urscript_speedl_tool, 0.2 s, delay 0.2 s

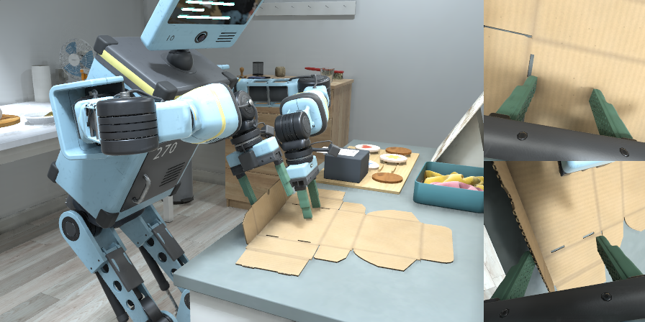R 67 362 1017, 40 90 -16, 83 -43 -35, 81. L 176 430 1120, 25 96 -11, -39 0 -92, 70. Base. Camera 447, 0 27 96, 100 -1 0

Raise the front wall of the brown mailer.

speedl(in_tool([-0.001, 0.034, 0.017, 0.00, 0.00, 0.00]), a=5) # right
rq_move(69) # right
speedl(in_tool([0.000, 0.000, 0.000, 0.00, 0.00, 0.00]), a=5) # left
rq_move(93) # left
set_base([0.000, 0.000, 0.00])
